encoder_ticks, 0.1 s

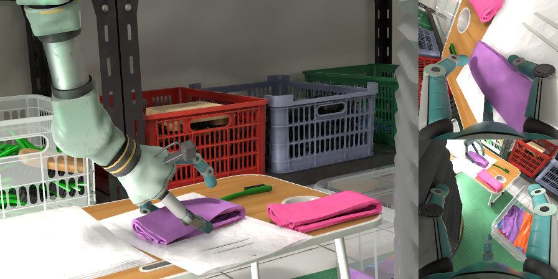R joints 10 43 -42 115 95 -48 67, 356 -53 457, 18 87 -46, 91 -32 -25, 142, tips 0 -82 147, 71 41 147, -71 41 147. L joints 32 66 -103 66 27 43 76, 364 456 294, 58 -49 -64, -79 -51 -33, 80, tips 0 48 147, 41 -24 147, -42 -24 146. Torso joints 30. Camera -608 178 594, 95 24 -19, 24 -97 -5
2160,2533,1575,3356,3132,1496,2807,142,0,-82,147,71,41,147,-71,41,147,2411,2800,878,2797,2354,2537,2914,80,0,48,147,41,-24,147,-42,-24,146,30

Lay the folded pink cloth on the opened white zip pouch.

2160,2533,1575,3356,3132,1496,2807,142,0,-82,147,71,41,147,-71,41,147,2417,2814,878,2818,2356,2527,2913,80,0,48,147,42,-24,147,-42,-25,146,30
